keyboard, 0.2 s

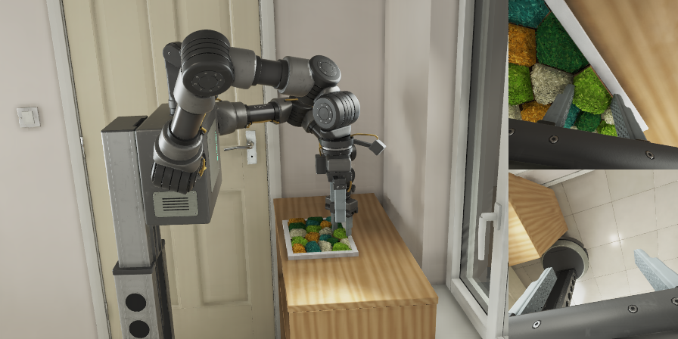R 154 462 1182, 0 100 0, -4 0 -100, 110. L 265 849 1932, 0 100 0, 68 0 -73, 52. Base. Camera 895, -2 30 95, 100 5 0

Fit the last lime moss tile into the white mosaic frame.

L> f2 x12
